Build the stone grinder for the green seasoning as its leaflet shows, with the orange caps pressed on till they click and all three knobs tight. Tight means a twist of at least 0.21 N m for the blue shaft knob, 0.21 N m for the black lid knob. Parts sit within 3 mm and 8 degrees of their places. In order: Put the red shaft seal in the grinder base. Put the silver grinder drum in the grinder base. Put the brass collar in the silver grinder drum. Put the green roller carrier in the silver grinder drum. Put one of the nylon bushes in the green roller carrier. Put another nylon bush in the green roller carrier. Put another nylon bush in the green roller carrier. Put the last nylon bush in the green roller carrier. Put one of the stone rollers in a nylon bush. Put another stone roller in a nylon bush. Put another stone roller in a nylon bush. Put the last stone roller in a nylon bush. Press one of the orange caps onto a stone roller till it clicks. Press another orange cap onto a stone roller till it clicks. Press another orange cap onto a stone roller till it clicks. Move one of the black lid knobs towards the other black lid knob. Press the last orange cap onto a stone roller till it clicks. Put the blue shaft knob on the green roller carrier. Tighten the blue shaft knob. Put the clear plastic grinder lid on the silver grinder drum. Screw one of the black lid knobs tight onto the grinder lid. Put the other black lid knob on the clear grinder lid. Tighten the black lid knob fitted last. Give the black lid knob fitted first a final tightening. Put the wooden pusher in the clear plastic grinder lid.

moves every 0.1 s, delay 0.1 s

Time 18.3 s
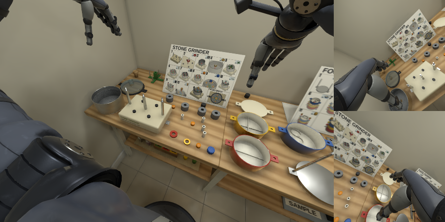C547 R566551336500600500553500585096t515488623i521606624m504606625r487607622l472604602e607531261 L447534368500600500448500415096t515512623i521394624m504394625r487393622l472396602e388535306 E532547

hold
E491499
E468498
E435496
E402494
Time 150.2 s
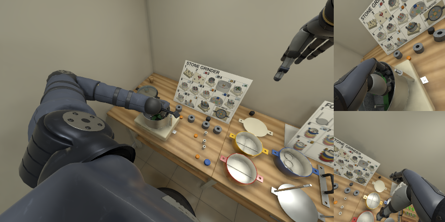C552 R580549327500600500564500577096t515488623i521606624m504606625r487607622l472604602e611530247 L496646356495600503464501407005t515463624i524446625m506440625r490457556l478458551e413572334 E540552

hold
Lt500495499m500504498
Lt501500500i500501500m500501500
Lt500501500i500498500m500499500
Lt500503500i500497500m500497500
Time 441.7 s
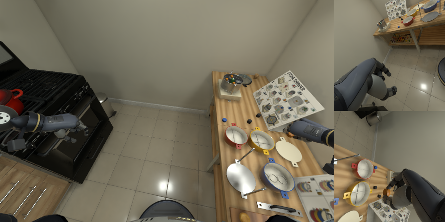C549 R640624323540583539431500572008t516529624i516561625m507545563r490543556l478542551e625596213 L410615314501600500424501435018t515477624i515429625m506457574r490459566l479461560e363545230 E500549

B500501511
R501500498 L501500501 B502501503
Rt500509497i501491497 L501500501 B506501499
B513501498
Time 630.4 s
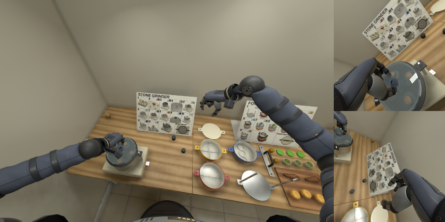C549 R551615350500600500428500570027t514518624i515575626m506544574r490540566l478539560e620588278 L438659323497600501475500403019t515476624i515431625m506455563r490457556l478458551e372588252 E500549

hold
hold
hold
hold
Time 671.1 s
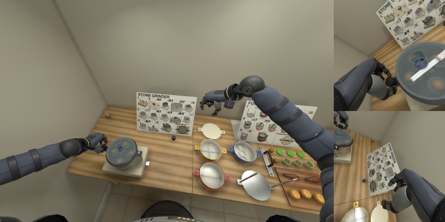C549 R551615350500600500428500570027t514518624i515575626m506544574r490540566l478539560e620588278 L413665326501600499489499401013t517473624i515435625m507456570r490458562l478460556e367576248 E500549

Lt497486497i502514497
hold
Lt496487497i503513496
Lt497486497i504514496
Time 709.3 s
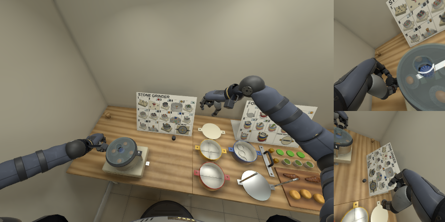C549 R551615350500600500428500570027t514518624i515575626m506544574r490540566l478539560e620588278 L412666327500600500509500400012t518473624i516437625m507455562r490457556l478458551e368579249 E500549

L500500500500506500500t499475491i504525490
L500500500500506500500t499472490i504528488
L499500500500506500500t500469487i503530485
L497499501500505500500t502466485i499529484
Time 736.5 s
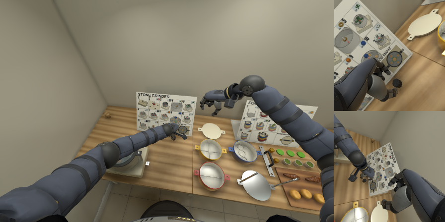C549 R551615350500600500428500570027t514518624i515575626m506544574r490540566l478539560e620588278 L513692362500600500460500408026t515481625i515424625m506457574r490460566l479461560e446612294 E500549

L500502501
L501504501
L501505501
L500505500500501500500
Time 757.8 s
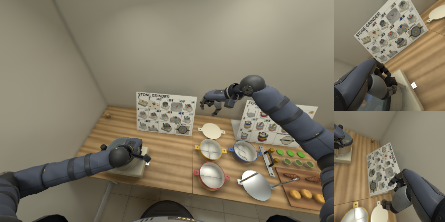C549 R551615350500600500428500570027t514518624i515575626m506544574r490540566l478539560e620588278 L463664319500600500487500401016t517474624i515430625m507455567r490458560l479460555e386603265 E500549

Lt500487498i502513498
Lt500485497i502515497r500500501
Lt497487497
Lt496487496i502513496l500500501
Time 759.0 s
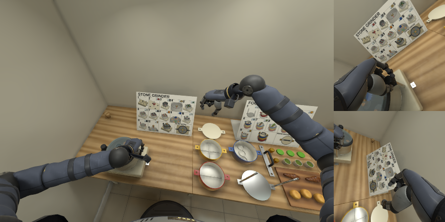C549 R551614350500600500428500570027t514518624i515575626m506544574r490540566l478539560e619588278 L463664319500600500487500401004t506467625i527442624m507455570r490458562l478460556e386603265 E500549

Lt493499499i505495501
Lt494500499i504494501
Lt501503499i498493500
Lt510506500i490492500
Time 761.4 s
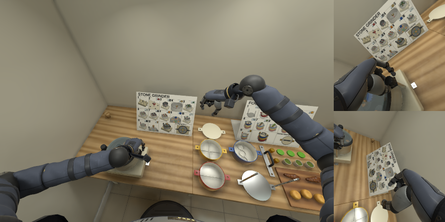C549 R551615350500600500428500570027t514518624i515575626m506544574r490540566l478539560e620588277 L463664319500600500487500401008t499469624i530436625m507455570r490458562l478460556e386603264 E500549

Lt517504500i486495500
Lt512499500i491501500
Lt505492499i497508499
Lt501486497i501514497
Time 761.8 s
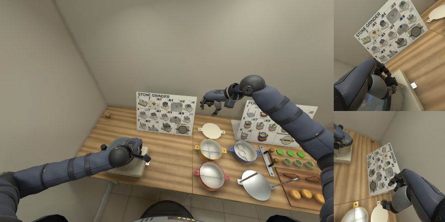C549 R551615350500600500428500570027t514518624i515575626m506544574r490540566l478539560e619588278 L463664319500600501487501401014t517472624i515431625m507455570r490458562l478460556e386603265 E500549

Lt500485497i502515497
Lt497487497
Lt497487496i503514496
Lt496486496i504514496
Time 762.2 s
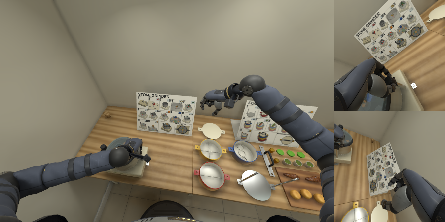C549 R551615350500600500428500570027t514518624i515575626m506544574r490540566l478539560e619588278 L463664319500600501487501401010t516470624i515434625m507455570r490458562l478460556e386603265 E500549

Lt496485496i505514496
Lt495484496i504514496
Lt495483497i503514496
Lt496482497i502514496
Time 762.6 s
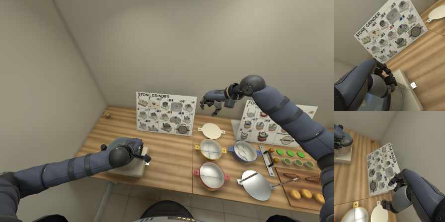C549 R551614350500600500428500570027t514518624i515575626m506544574r490540566l478539560e619588278 L463664319500600500487500401007t511469625i523438625m507455570r490458562l478460556e386603265 E500549

Li501514496
Lt500482496
Lt493497499i505497501
Lt492499499i506494501
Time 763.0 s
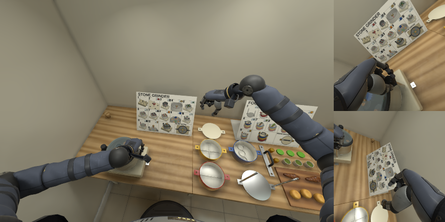C549 R551614350500600500428500570027t514518624i515575626m506544574r490540566l478539560e619588278 L463664319500600500487500401003t506467625i527443624m507455570r490458562l478460556e386603265 E500549

Lt494500499i504493501
Lt502503499i497492500
Lt512506499i489492500
Lt516505500i484494500
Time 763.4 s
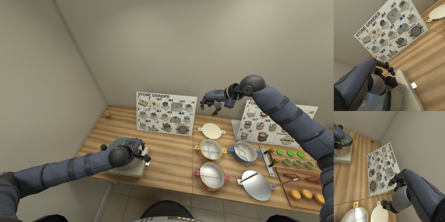C549 R551615350500600500428500570027t514518624i515575626m506544574r490540566l478539560e620588278 L463664319500600500487500401012t504471625i526432625m507455570r490458562l478460556e386603264 E500549

Lt514502500i488498500
Lt507495499i494505499
Lt502488497i500512498
Lt501485496i502516497
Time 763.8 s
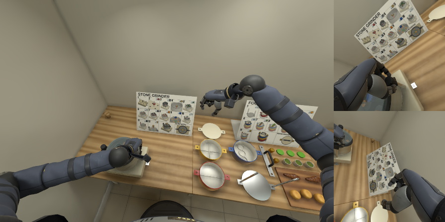C549 R551615350500600500428500570027t514518624i515575626m506544574r490540566l478539560e620588278 L463664319500600501487501401012t517471624i515432625m507455570r490458562l478460556e386603265 E500549

Lt497487497
Lt497487497i503514497
Lt496486496i504514496
Lt496485496i505514495
L499501500t495484496i504515495
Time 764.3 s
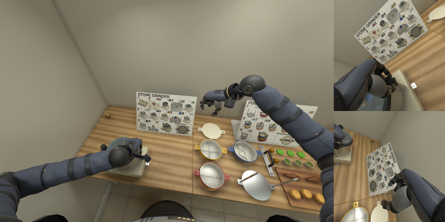C549 R551615350500600500428500570027t514518624i515575626m506544574r490540566l478539560e619588278 L463664319500600501487501401010t515470624i516434626m507455570r490458562l478460556e386603265 E500549

Li504515496
Lt498482496
Lt499482497i501514496
Lt501482497i500514496
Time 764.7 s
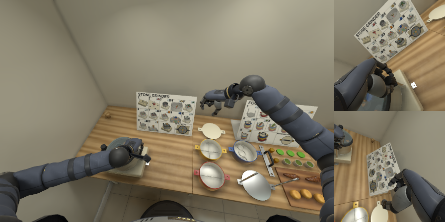C549 R551614350500600500428500570027t514518624i515575626m506544574r490540566l478539560e620588278 L463664319500600500487500401007t508469624i524438625m507455570r490458562l478460556e386603265 E500549

Lt494495499i504501500
Lt494498499i505497500
Lt495499499i504496500
Lt501502499i500494500
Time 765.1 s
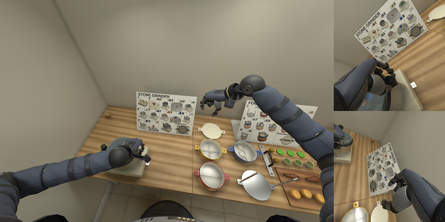C549 R551614350500600500428500570027t514518624i515575626m506544574r490540566l478539560e620588278 L463664319500600500487500401005t501467625i529440625m507455570r490458562l478460556e386603265 E500549

Lt509506500i492492500
Lt515506500i486493500
Lt515504500i486495500
Lt510498499i492502500
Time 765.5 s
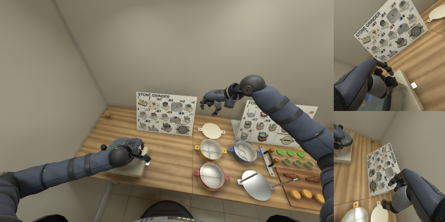C549 R551615350500600500428500570027t514518624i515575626m506544574r490540566l478539560e620588278 L463664319500600501487500401014t508473624i523431625m507455570r490458562l478460556e386603264 E500549

Lt504491498i498509499
Lt501485497i501515497
Lt497486497i502515497
hold
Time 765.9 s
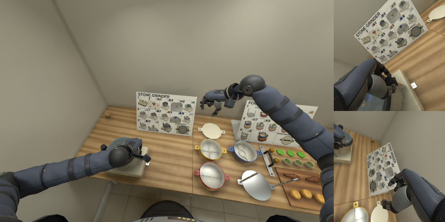C549 R551615350500600500428500570027t514518624i515575626m506544574r490540566l478539560e619588278 L463664319500600501487501401010t516470624i515434625m507455570r490458562l478460556e386603265 E500549

Lt497486496i503514496
Lt497486497i504514496
Lt496485497i505514496
Lt496483497i505515496
Lt495483496i504515496
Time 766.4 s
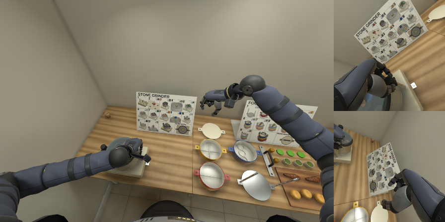C549 R551615350500600500428500570027t514518624i515575626m506544574r490540566l478539560e619588278 L463664319500600500487500401009t514469625i520436625m507455570r490458562l478460556e386603265 E500549

Lt496482496i502515496
Lt498482496i500514496
Lt494495499i504500500
Lt493497499i505497500
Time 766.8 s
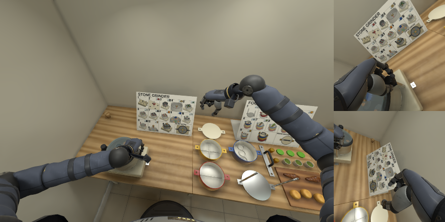C549 R551614350500600500428500570027t514518624i515575626m506544574r490540566l478539560e619588278 L463664319500600500487500401004t506467625i526442625m507455570r490458562l478460556e385603265 E500549

Lt493499499i506495500
Lt497500499i502495500
Lt506504499i495493500
Lt513506500i487492501
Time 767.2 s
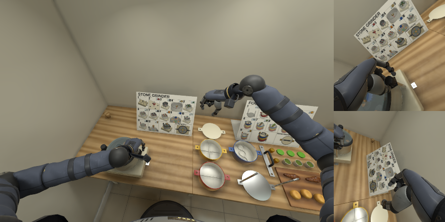C549 R551615350500600500428500570027t514518624i515575626m506544574r490540566l478539560e620588278 L463664319500600500487500401008t499468624i531436625m507455570r490458562l478460556e386603264 E500549

Lt516505500i484494500
Lt513501500i490499500
Lt506494499i496507499
Lt502487497i501513498
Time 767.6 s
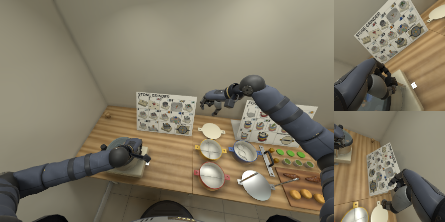C549 R551615350500600500428500570027t514518624i515575626m506544574r490540566l478539560e620588278 L463664319500600501487501401015t516473624i515430625m507455570r490458562l478460556e386603265 E500549

Lt501485497i502515497
Lt497487497i502514497
Lt496487496
Lt496486496i504514496
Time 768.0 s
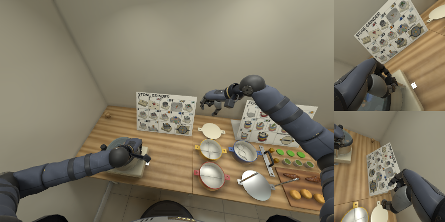C549 R551615350500600500428500570027t514518624i515575626m506544574r490540566l478539560e620588278 L463664319500600501487501401010t517470624i515434625m507455570r490458562l478460556e386603265 E500549

Lt496485496
Lt495484496i505515495
Lt495483497i504515496
Lt496483497i503514496
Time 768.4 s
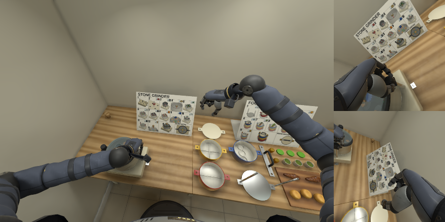C549 R551615350500600500428500570027t514518624i515575626m506544574r490540566l478539560e619588278 L463664319500600500487500401007t513468624i521437625m507455570r490458562l478460556e385603265 E500549

Lt497483497i501513497
Lt499483496
L498501503t491497499i504498501
Lt490500499i507493501
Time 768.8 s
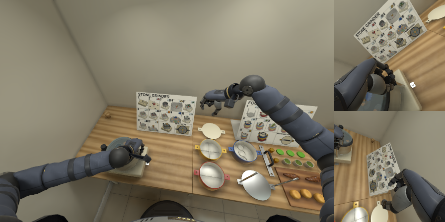C549 R551614350500600500428500570027t514518624i515575626m506544574r490540566l478539560e619588278 L464664318500600500487500401002t507467626i526444624m507455570r490458562l478460556e385603265 E500549

Li505492501
Lt501502499i499492500
Lt510505499i490492500
Lt515506499i485493500
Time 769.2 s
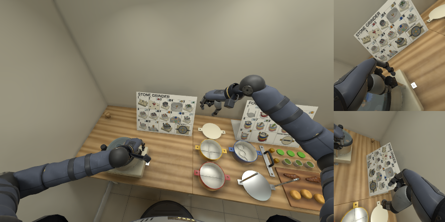C549 R551615350500600500428500570027t514518624i515575626m506544574r490540566l478539560e620588277 L463665319500600500487500401009t501469625i529435625m507455570r490458562l478460556e386603264 E500549

Lt514503499i487497500
Lt509497499i494504499
Lt503489498i499511498
Lt501485497i502515497
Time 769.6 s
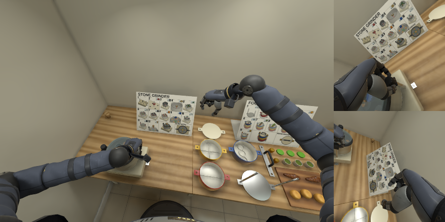C549 R551615350500600500428500570027t514518624i515575626m506544574r490540566l478539560e619588278 L463664319500600501487501401012t517471624i515433625m507455570r490458562l478460556e386603264 E500549

Lt498486497i502514497
Lt497487497
Lt497486496i503514496
Lt496486496i504514496
Lt496485496i505514496
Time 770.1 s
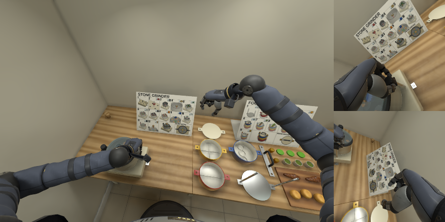C549 R551615350500600500428500570027t514518624i515575626m506544574r490540566l478539560e619588278 L463664319500600500487500401009t515470624i517435625m507455570r490458562l478460556e386603265 E500549

Lt495484497i504515496
Lt495483497i503515496
Lt497482497i502514496
Lt499482496i501513496
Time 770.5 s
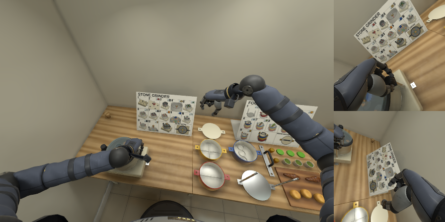C549 R551614350500600500428500570027t514518624i515575626m506544574r490540566l478539560e619588278 L463664319500600500487500401006t509468625i524439625m507455570r490458562l478460556e386603265 E500549

Lt493495499i504500501
Lt492498499i505496501
Lt492499499i505494501
Lt498501499i501494500
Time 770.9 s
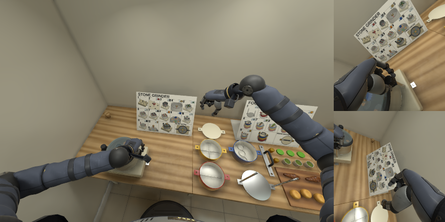C549 R551614350500600500428500570027t514518624i515575626m506544574r490540566l478539560e619588278 L463664319500600500487500401005t501468625i530440625m507455570r490458562l478460556e386603265 E500549

Lt507505499i494492500
Lt514506499i487492500
Lt516505500i485495500
Lt511499500i490501500
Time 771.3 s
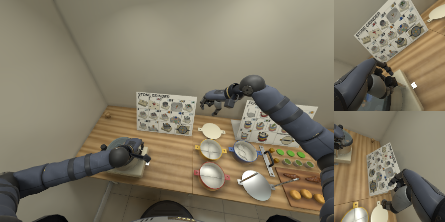C549 R551615350500600500428500570027t514518624i515575626m506544574r490540566l478539560e620588278 L463664319500600501487501401015t509473624i521430625m507455570r490458562l478460556e386603265 E500549

Lt505492499i497508499
Lt501486497i501514497
Lt501485497i502515497
Lt497486497
Li503514496
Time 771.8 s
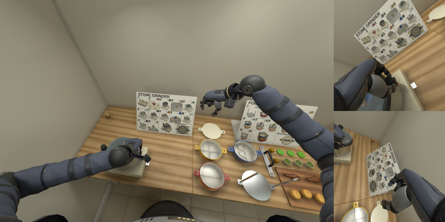C549 R551615350500600500428500570027t514518624i515575626m506544574r490540566l478539560e620588278 L463664319500600501487501401010t517470624i515434625m507455570r490458562l478460556e386603264 E500549

Lt496486496i504514496
Lt496485496i505514496
Lt495484496i504514496
Lt495483496i504514496
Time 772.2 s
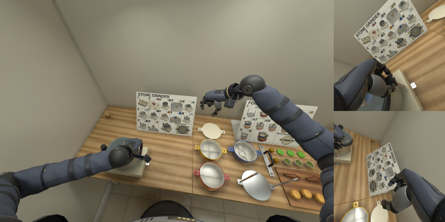C549 R551615350500600500428500570027t514518624i515575626m506544574r490540566l478539560e619588278 L463664319500600500487500401008t513469625i521436625m507455570r490458562l478460556e386603265 E500549

Lt496482497i502514496
Li501514496
Lt499482496
Lt492497498i504498500
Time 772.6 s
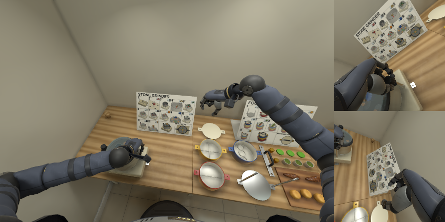C549 R551614350500600500428500570027t514518624i515575626m506544574r490540566l478539560e619588278 L464664318500600500487500401003t508467626i526443624m507455570r490458562l478460556e386603265 E500549

Lt490500498i506492501
Lt493501499i505491502
L499501503t502504500i498492501
Lt511506500i489492500
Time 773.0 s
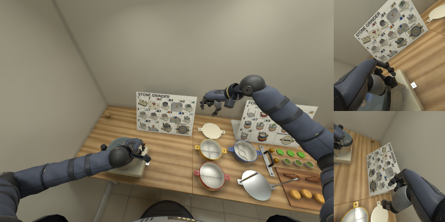C549 R551615350500600500428500570027t514518624i515575626m506544574r490540566l478539560e620588278 L463665319500600500487500401009t500469625i530435625m507455570r490458562l478460556e386603264 E500549

Lt516505500i484494500
Lt514501499i488498500
Lt508495498i495505499
Lt503488498i500512498
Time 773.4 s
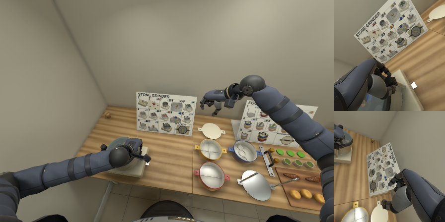C549 R551615350500600500428500570027t514518624i515575626m506544574r490540566l478539560e619588278 L463665319500600501487501401015t516473624i515430625m507455570r490458562l478460556e386603265 E500549

Lt501485497i502515497
Lt497486497i502514497
hold
Lt496487496i503514496
Lt496486496i504514496
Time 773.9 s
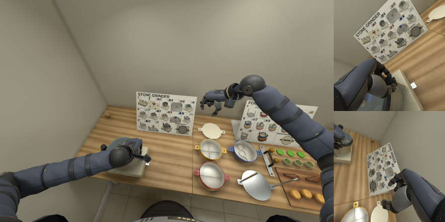C549 R551615350500600500428500570027t514518624i515575626m506544574r490540566l478539560e619588278 L463665319500600501487501401010t516469624i515434625m507455570r490458562l478460556e386603265 E500549

Lt495485496i505515495
Lt495484497i505515496
Lt495483497
Lt497482497i502514497
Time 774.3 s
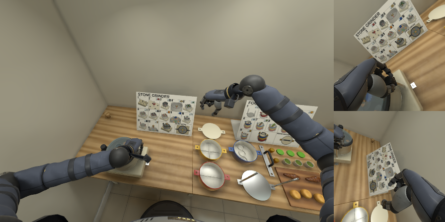C549 R551615350500600500428500570027t514518624i515575626m506544574r490540566l478539560e619588278 L463665319500600500487500401008t512469625i522438625m507455570r490458562l478460556e386603265 E500549

Lt499482496i500513496
Lt493496499i504499500
Lt491499499i506493501
Lt491500499i505492502
